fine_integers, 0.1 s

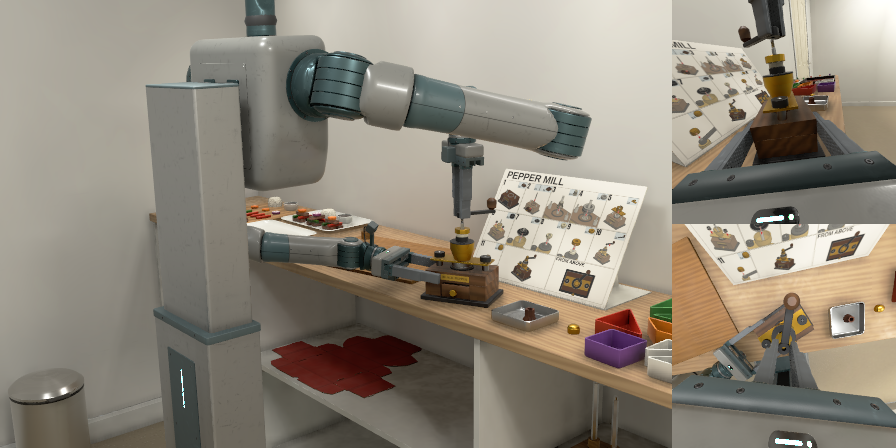R 509 -124 212, 0 0 -100, -34 -94 0, 21. L 492 -79 58, 39 -92 -9, -92 -39 0, 100. Base. Camera -842 -1400 607, 59 78 -22, 79 -61 -3
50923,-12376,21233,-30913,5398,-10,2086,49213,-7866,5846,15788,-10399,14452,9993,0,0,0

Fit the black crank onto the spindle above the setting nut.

50944,-12362,20886,-30701,6553,15,941,49319,-7849,5817,15887,-10333,14510,8969,-8,0,-2
